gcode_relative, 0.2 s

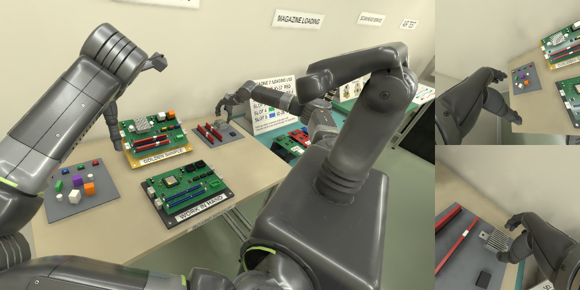R 556 -554 60, 0 0 -100, 96 -29 0, 63, tips 15 8 124, 24 85 126, 6 86 125, -10 40 67, -21 39 60. L 462 142 323, 0 0 -100, -100 0 0, 96, tips 15 12 123, 21 -106 124, 4 -106 125, -13 -107 122, -28 -104 102. Camera 53 357 638, 39 -71 -59, -80 -58 16

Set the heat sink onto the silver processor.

T1 G91 G1 X1.0 Y3.6 Z-15.3 A0.0 B0.0 C0.0 S63.2
